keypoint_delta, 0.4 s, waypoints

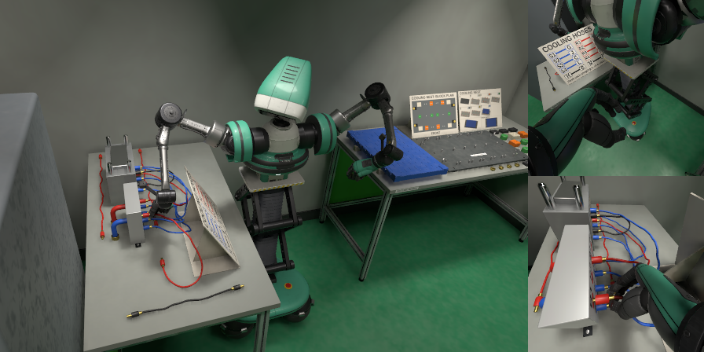R -397 1118 1306, -49 87 -4, 16 13 98, 1, tips 12 34 124, 25 51 126, 6 49 126, -10 42 58, -22 41 53. L 489 951 1452, 7 92 40, 100 -8 2, 29, tips 15 -25 124, 24 -69 125, 7 -68 125, -10 -40 66, -21 -39 60. Base. Camera 2093, 4 56 83, 100 -8 0

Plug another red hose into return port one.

R490499495500499504499498495t504515496i496490496m499493496r499501498l500500499 L497499499505500500496501500t500500500i500500500m500499500r500500500l500499499
